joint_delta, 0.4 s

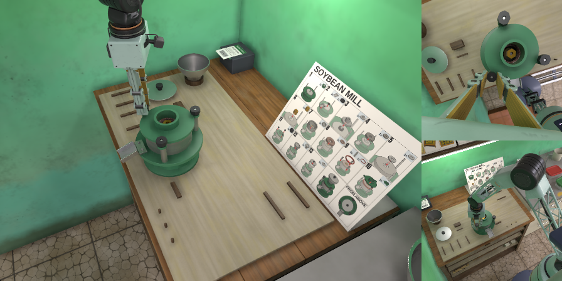R joints -29 34 116 -1 30 57, 622 331 189, 1 0 -100, -45 -89 0, 29. Torso joints 230. Base. Camera 463 -462 835, 31 62 -72, 90 -44 0

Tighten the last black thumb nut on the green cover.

R501500499501501511514 B500500500
